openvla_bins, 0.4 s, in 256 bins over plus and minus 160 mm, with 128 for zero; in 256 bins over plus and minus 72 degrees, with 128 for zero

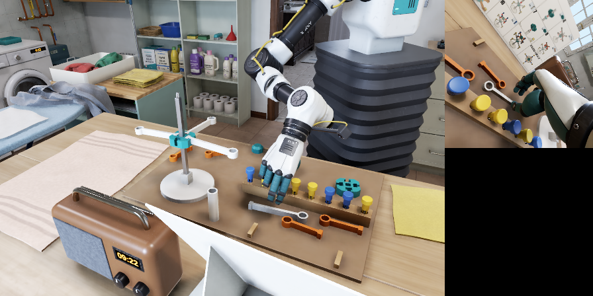R 131 110 785, -20 85 49, -40 39 -83, 21, tips 15 29 125, 24 65 126, 6 65 125, -10 40 66, -21 39 60. Base. Camera 553, -4 -87 -49

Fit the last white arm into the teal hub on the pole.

125 146 138 129 127 128 54 128 128 128 128 128 128 128 128 128 128 128 128 128 128 128 128 128 128
